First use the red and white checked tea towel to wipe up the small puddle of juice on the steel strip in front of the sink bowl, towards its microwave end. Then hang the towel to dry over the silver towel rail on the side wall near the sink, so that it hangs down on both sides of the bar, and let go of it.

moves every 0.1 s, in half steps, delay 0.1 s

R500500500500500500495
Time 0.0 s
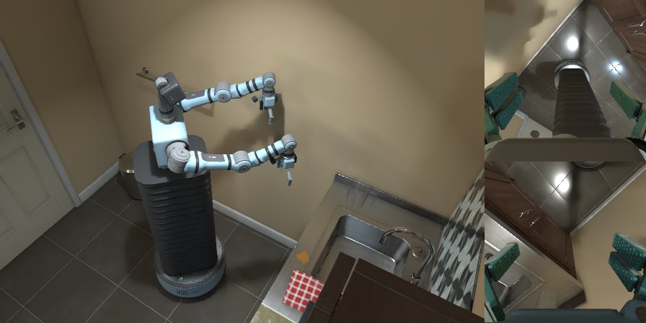C545 R557848568500600500477500597120e502809555 L536808640500600500523500403120e479770641

R512498477501504498500
R532498440502510494492
R540496410503514493500
R537492396503516493496
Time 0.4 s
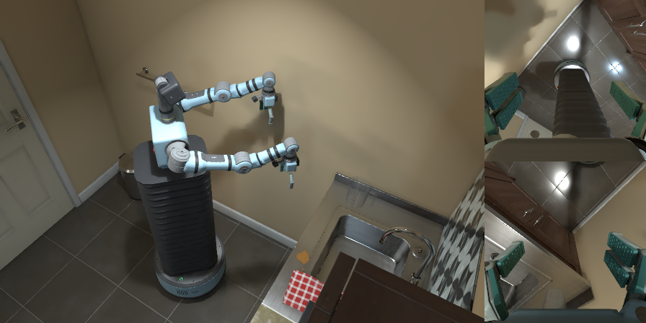C545 R561847561502600501482500598110e503807552 L536808640500600500523500403120e479769641

R527486394501516492500
R520482396501516492495
R513478397500516489500
R509478397500516489496
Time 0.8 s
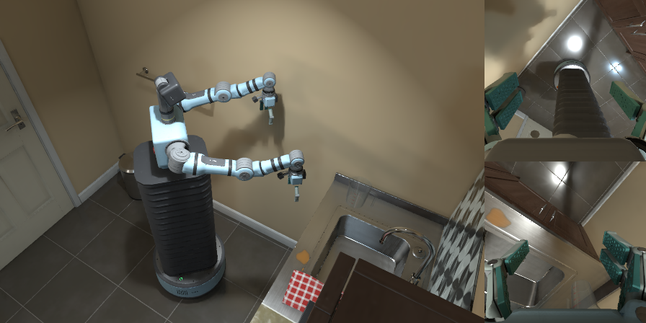C545 R567845539507600503493498600101e505803539 L536808640500600500523500403120e479769641

R504478393500518489500
R499478393500516489496
R497478394499516487500
R494478396497516486495
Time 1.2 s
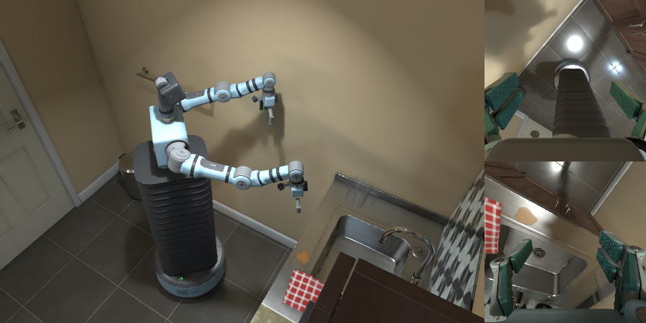C545 R568840517515599502504497600092e504804525 L536808640500600500523500403120e479769641

R494476396497516486500
R493478397497514486496
R493478399496514483500
R492476395495516481495
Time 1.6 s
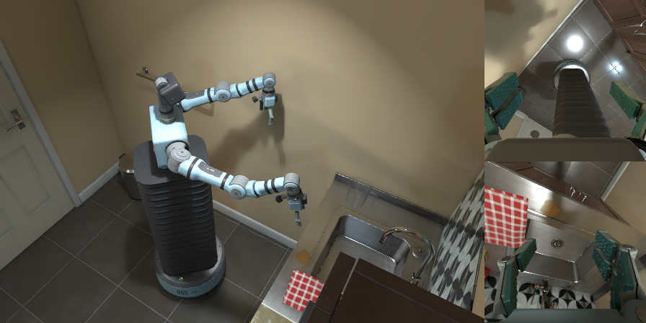C545 R567835495526597499515497599083e500804512 L536808640500600500523500403120e479769641

R492476395496518479500
R491478397498516480496
R492478395497518477500
R494478396497518477496
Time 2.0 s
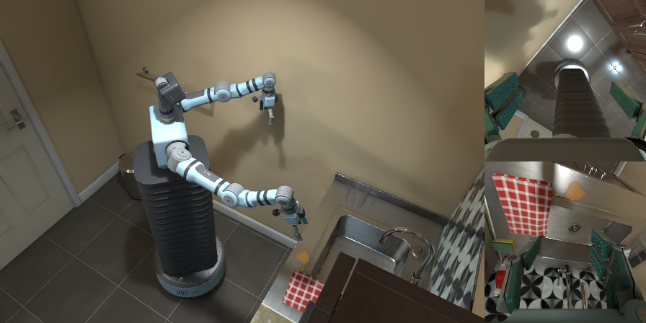C545 R565830473539592494526495596073e493803499 L536808640500600500523500403120e479769641

R490476394495518476500
R488476395496518474495
R485474396494520474500
R483474397494520474500
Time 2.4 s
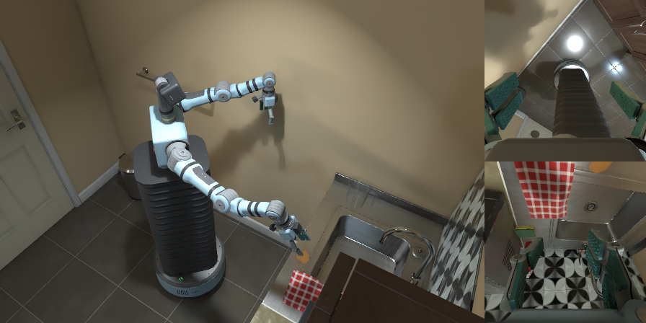C545 R563826451553584487537491592064e486800490 L536808640500600500523500403120e479769641

R485480422493516480500
R492490462
hold
hold
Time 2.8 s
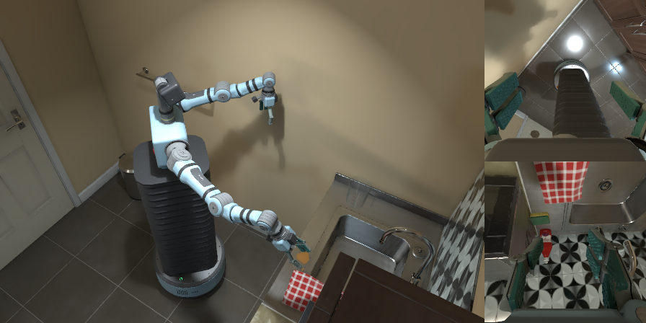C545 R560823438560577480544489589064e481799484 L536808639500600500523500403120e479769641

hold
hold
hold
R498504499 L498504499
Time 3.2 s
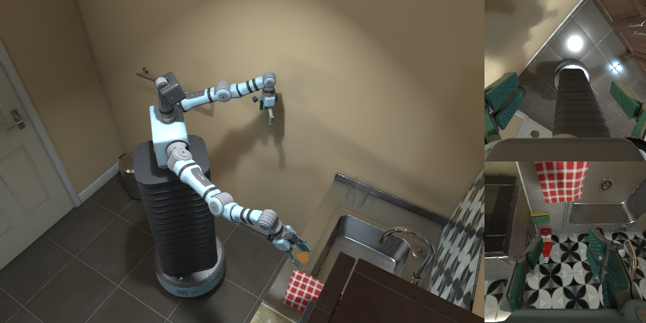C545 R561823438560577479544490589064e481799484 L536808640500600500523500403120e479769641

R500512500e500512500 L498512499e502520501
R500522500e502522501 L500524500e500530500
R499534502e502534501 L499534502e500538500
R499540502e500540500 L499540502e500544500
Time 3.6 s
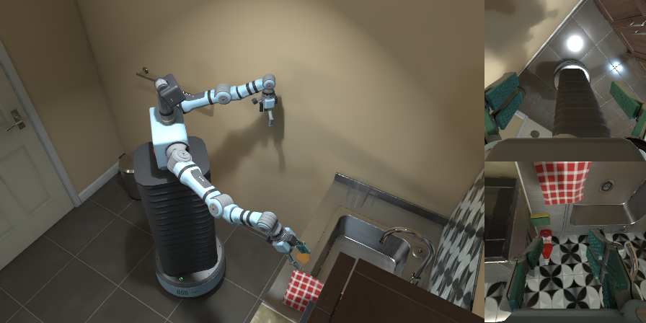C545 R561826438560577479544490589064e481801484 L536812640500600500523500403120e479772641

R500548500e498548499 L497548501e502554501
R500554500e496552498 L498554499e504560500
R500552500e498550499 L498552499e503556499
R499548502e498550499 L497550501e502552501
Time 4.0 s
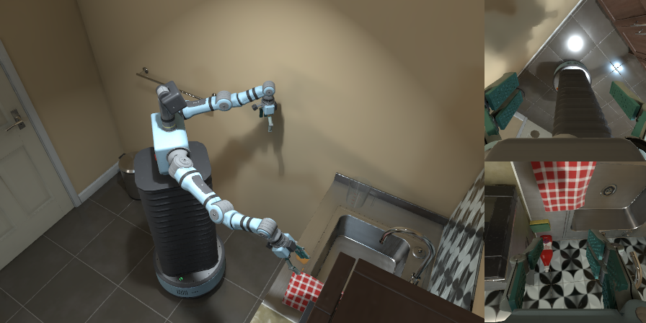C545 R561837438560577479544490589064e481811484 L536823640500600500523500403120e480783641

R499544502e498546499 L497546501e500546500
R497546501e498546499 L497548501e500546500
R500544500e498546499 L497546501e500546500
R500546500e500546500 L497546501e500546500
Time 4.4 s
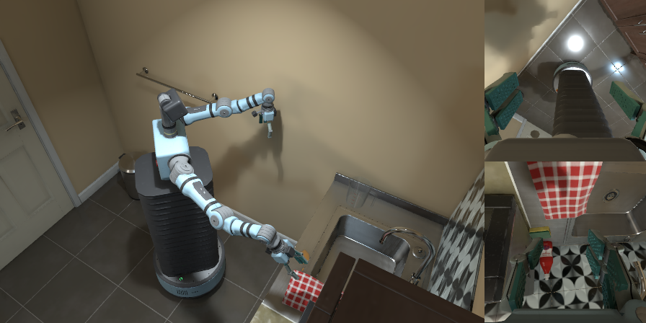C545 R561847438560577479544490589064e480822484 L536833640500600500523500403120e480794641

R500546500e500546500 L498546499e500546500
R499546502e498546499 L498546499e500546500
R499544502e498546499 L500546500e500546500
R500544500e500544500 L499544502e500546500
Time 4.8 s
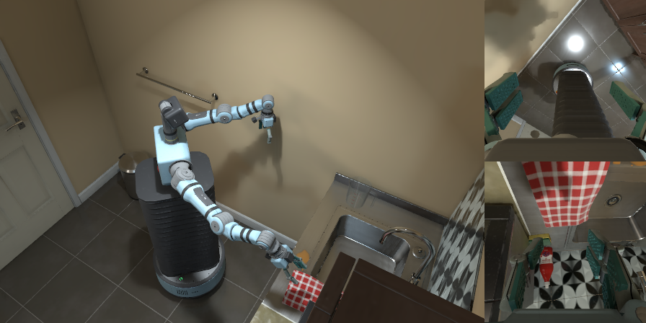C545 R561857438560577479544490589064e481832484 L536843640500600500523500403120e480804641

R498546499e500546500 L497546501e500546500
R499548502e498548499 L497548501e500548500
R499546502e498546499 L498548499e500548500
R500546500e500546500 L500546500e500546500
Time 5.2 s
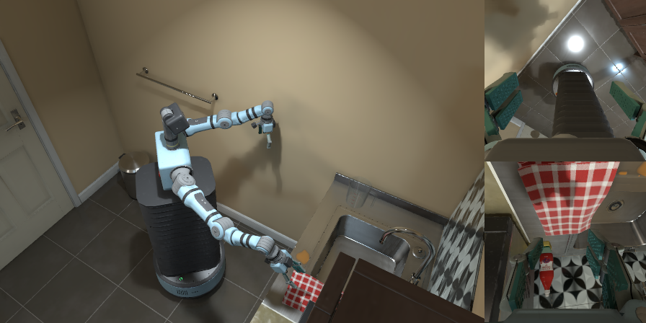C545 R561867438560577479544490589064e481841484 L536853640500600500523500403120e480814641

R500544500e500544500 L499544502e500544500
R500546500e498546499 L497548501e500548500
R499546502e498546499 L497548501e500548500
R499546502e498546499 L498546499e500546500
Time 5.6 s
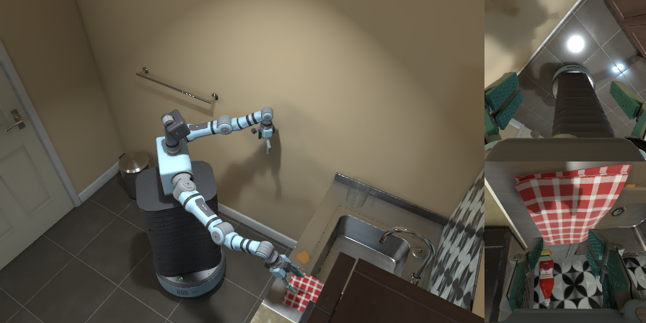C545 R561877438560577479544490589064e481851484 L536862640500600500523500403120e480824641

R498542499e500544500 L500542500e500542500
R498534499e502538501 L500534500e496528500
R500526500e504530502 L497526501e496520500
R500514500 L497516501e500512500
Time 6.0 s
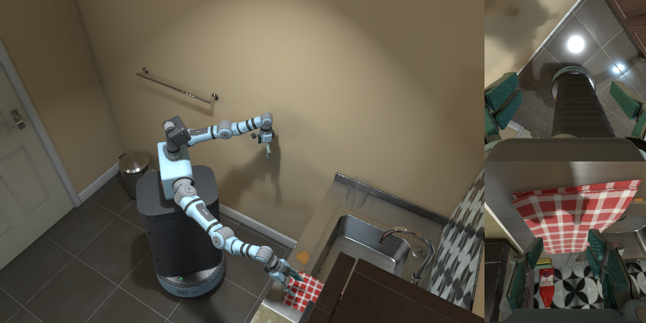C545 R561885438560577479544490589064e481860484 L536871640500600500523500403120e479832641

R500506500
hold
hold
hold
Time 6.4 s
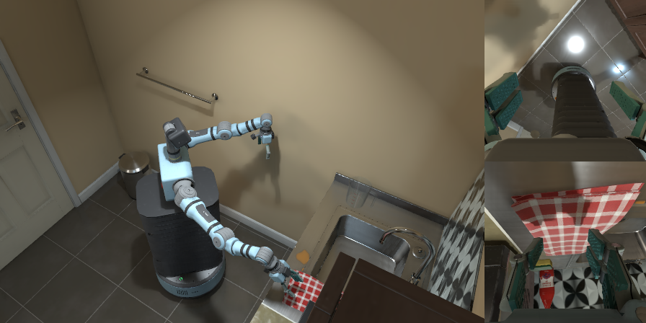C545 R561886438560577479544490589064e481862484 L536872640500600500523500403120e479834641

R499504502
R502516512502498505500
R505528519504494510500
R508534523503494512500
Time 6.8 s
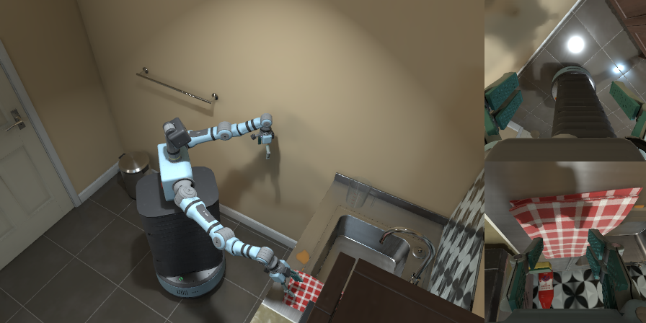C545 R561889439559579481543490590064e482863485 L536872640500600500523500403120e479834641

R506534522503494512500
R506530518502496510500
R503526512503498508500
R501522509
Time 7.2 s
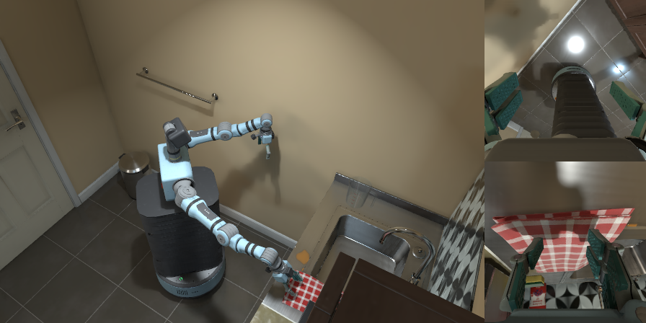C545 R563896443553583485540491591064e486861488 L536872640500600500523500403120e479835641

R498516504
R499510502
R500506500
hold
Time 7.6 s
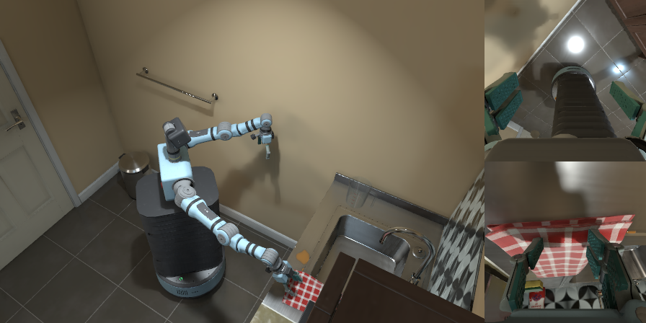C545 R562898444552584485541491591064e486861489 L536872640500600500523500403120e479835641

hold
hold
hold
hold
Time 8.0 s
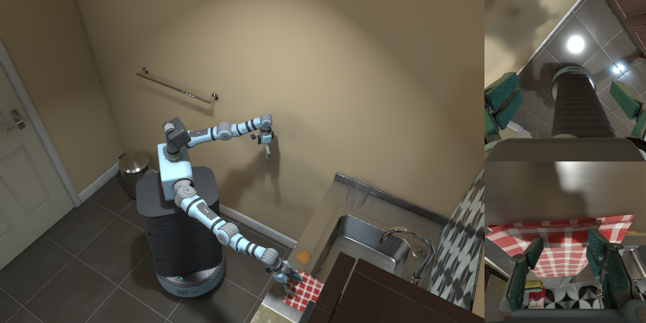C545 R563898444552584485541490591064e486861489 L536872640500600500523500403120e479835641

L503500499
R501506498499498502490
R501506498500498500500
R500506500503498499490
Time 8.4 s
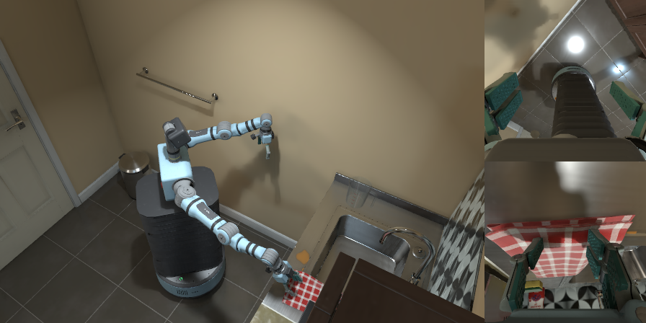C545 R563898444552584486540491591061e486860489 L536872640500600500523500403120e479834641

R499508497503498499490
R500508496503498499490
R500508496503498499490
R500508496502498501490
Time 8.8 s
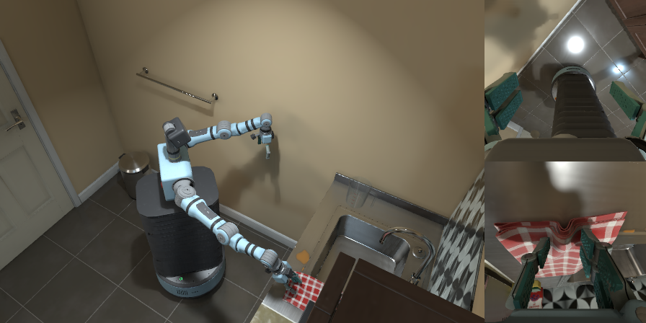C545 R562897444554583489538487592042e486860489 L536872640500600500523500403120e479833641

R500508496502498501490
hold
R500508496499500502497 L501500498
hold
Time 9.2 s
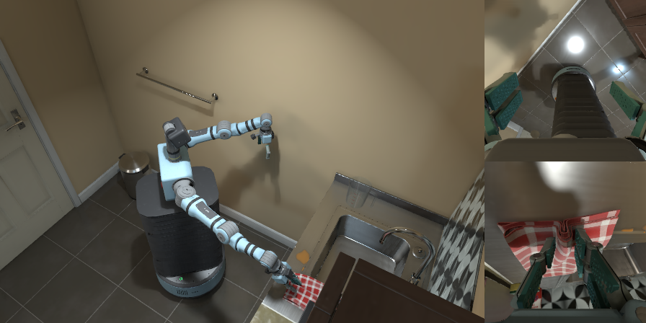C545 R562897444555583491537485592026e486857489 L536872640500600500523500403120e479833641

hold
R500508496499500502492
hold
hold
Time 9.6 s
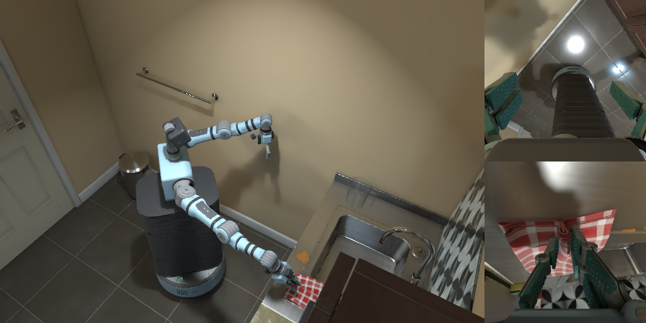C545 R562897444555583491537486592018e486857489 L536872640500600500523500403120e479833641

hold
R500508496497500501491
hold
hold
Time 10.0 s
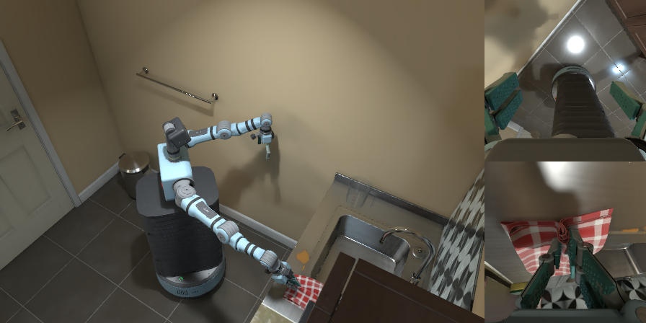C545 R562897444554583490537486592009e486857489 L536872640500600500523500403120e479833641

R499508497
R499508497499500502495
R499508497499500502495
hold
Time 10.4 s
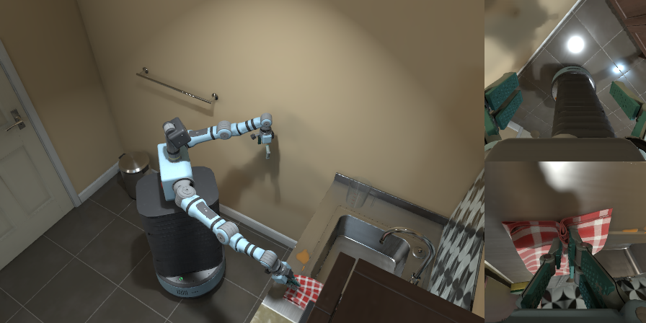C545 R562897444554583490537486592008e486858488 L536872640500600500523500403120e479833641

hold
hold
hold
hold
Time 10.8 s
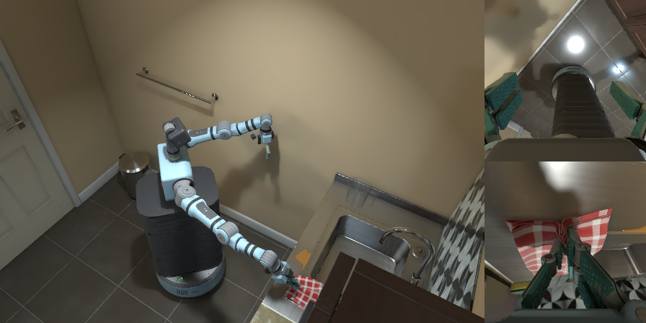C545 R562897444554583490537487592006e486858488 L536872640500600500523500403120e479833641

hold
R501508509
R502508536495500502500
R503510560490498502500
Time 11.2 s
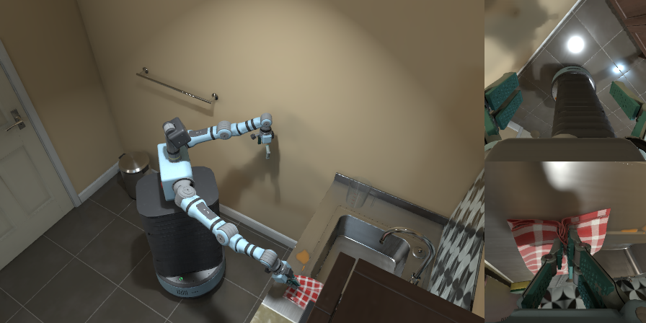C545 R562897445554583489538488592005e486860488 L536872640500600500523500403120e479833641

R502512572493496501500
R504514569497496503500
R507514560498496504500
R512516553498498504500
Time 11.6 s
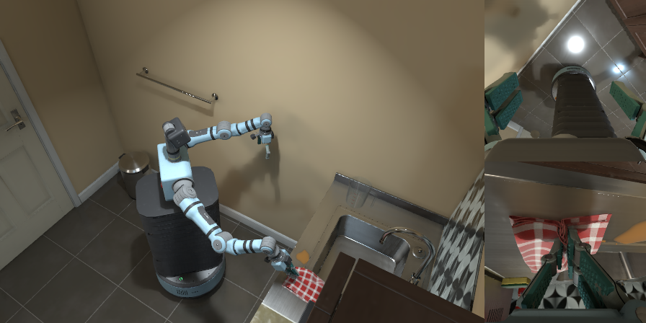C545 R562897459554582483537495593005e480874486 L535872640500600500523500403120e479834641

R515516547499498502500
R515514541499498502500
R516514535
R519512532
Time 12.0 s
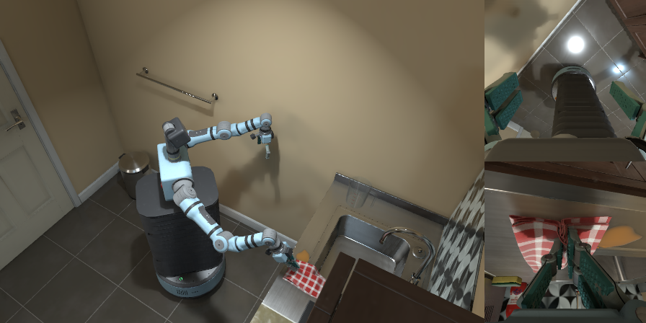C545 R564897468554582481536497593005e482878489 L535872640500600500523500403120e479834641

R521510528
R519510527499500502500
R517508527
R516506529
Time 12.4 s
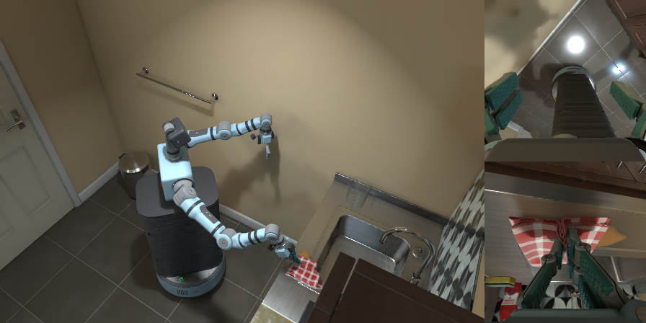C545 R568897474553582481537498593005e485879494 L536872640500600500523500403120e479834641

R519506527
R519506527
R516506529
R517504527
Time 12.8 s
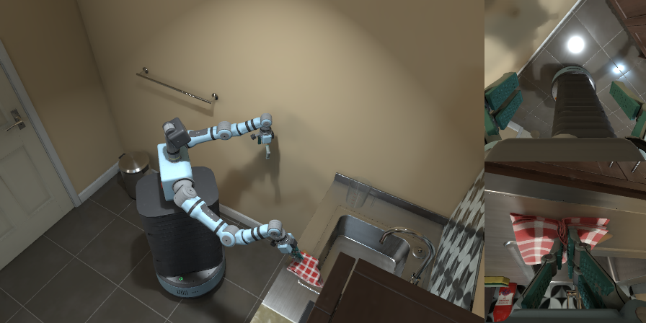C545 R571897479553583481537498593005e489879499 L536872640500600500523500403120e479834641

R519504527500498500500
R517504527
R516502529498500499500
R518502529
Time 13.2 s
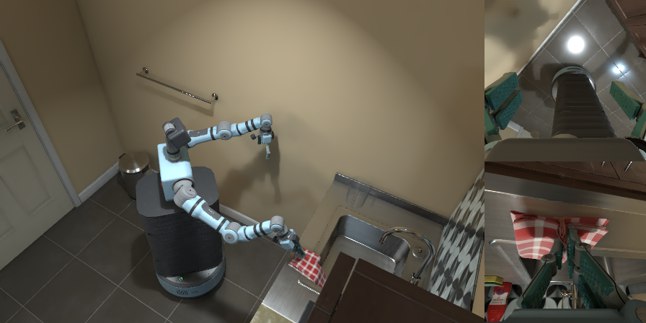C545 R574897484553583481536498593005e492879503 L536872640500600500523500403120e479834641

R518502529
R516502529
R517502527
R513502521
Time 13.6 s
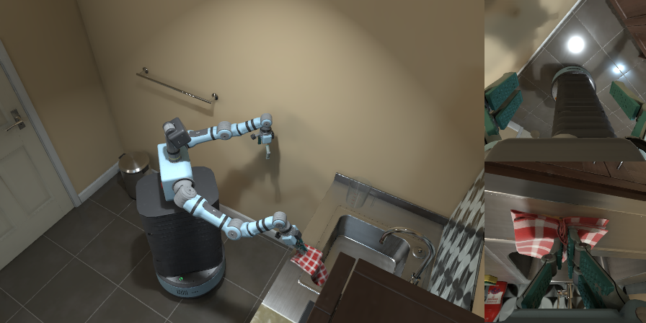C545 R577897490553582480536499593005e495879508 L536872640500600500523500403120e479834641

R508502512
hold
hold
hold
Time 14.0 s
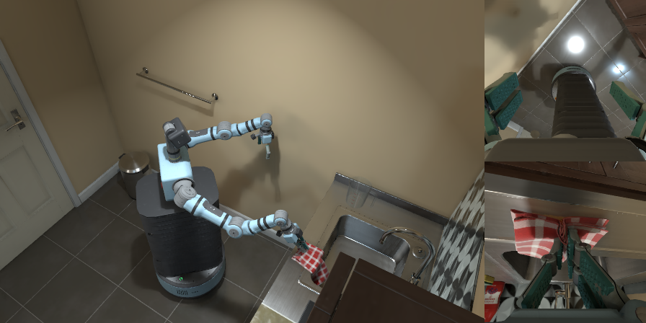C545 R578897492553582480536499593005e496879511 L536872640500600500523500403120e479834641

hold
hold
hold
R501502503
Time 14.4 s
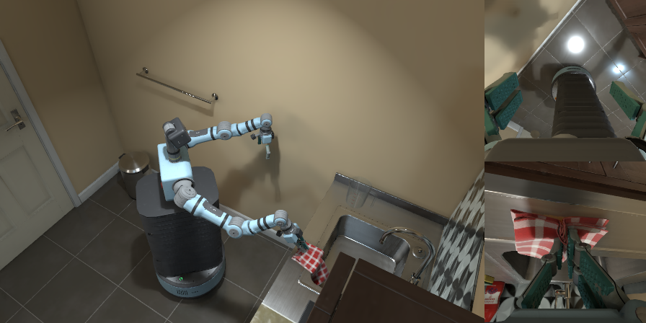C545 R578897492553582480536499593005e496879511 L536872640500600500523500403120e479834641

R509504510
R517504522498498499500
R520502530
R518502529
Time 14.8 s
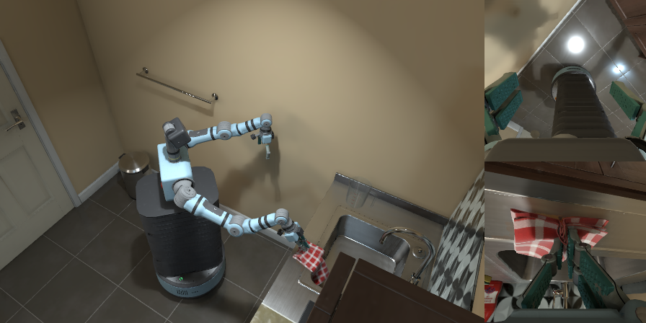C545 R580897495554582480536499593005e497878513 L536872640500600500523500403120e479834641

R517502527
R518502525
R519502521
R519500517498500499500
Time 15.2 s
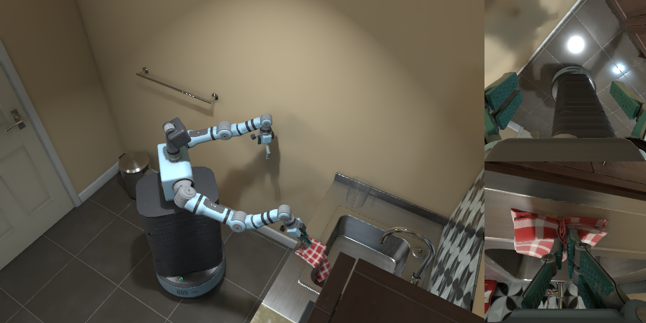C545 R584897500553582480536500593005e499876518 L536872640500600500523500403120e479834641

R520498509
R518498499
R511498489
R504496480
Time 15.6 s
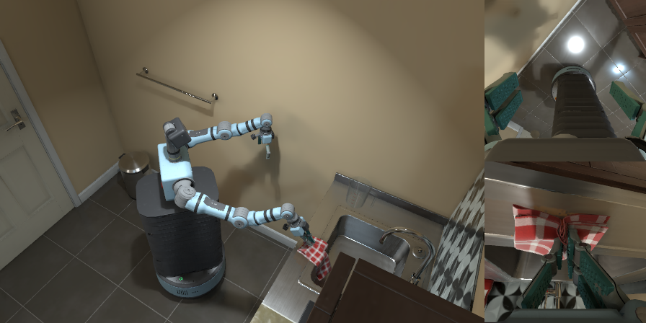C545 R587897501553582480536500593005e502872521 L536872640500600500523500403120e479834641

R496496468
R490500463
R485502459
R479502457
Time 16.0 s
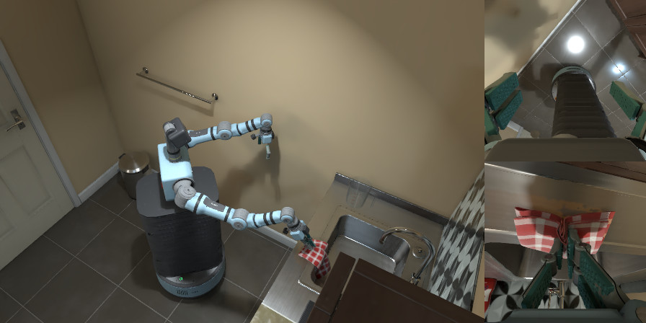C545 R586896495554582480535500594005e501871517 L536872640500600500523500403120e479834641

R476502455
R476504455
R476504455
R476504455
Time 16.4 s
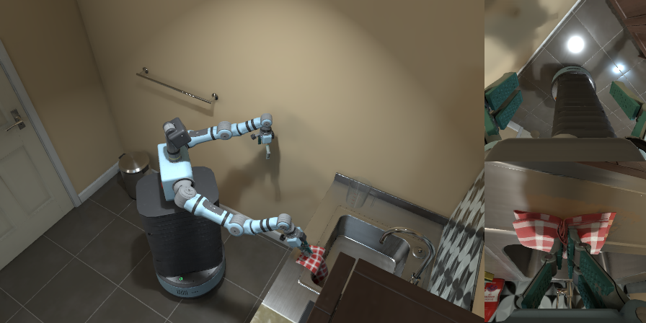C545 R582897485554582480535500594005e498874510 L536872640500600500523500403120e479834641

R474506454
R474506454
R474508452
R477508456
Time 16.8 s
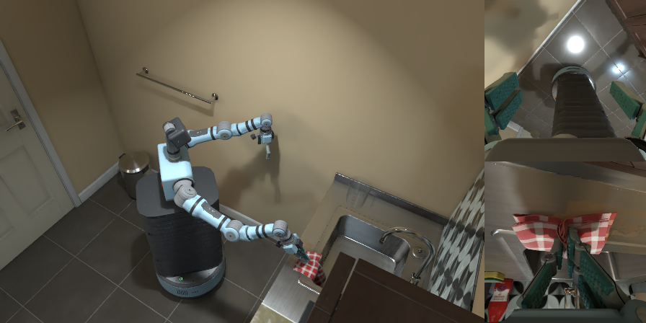C545 R577897476554581480535500594005e493875503 L536872640500600500523500403120e479834641

R485508470
hold
hold
hold
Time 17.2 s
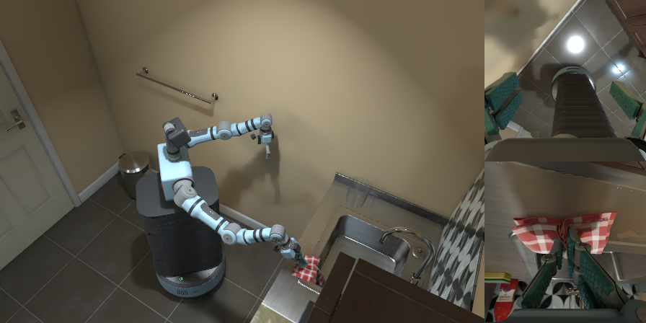C545 R574897472554581480535499594005e491875499 L536872640500600500523500403120e479834641

R500508496
hold
hold
R499508497
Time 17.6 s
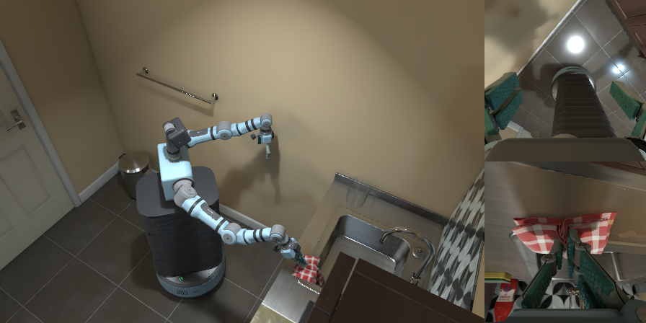C545 R574897471554581480535500594005e491875499 L536872640500600500523500403120e479834641

R486508507
R473510519498498499500
R478516532
R496520542501496503500
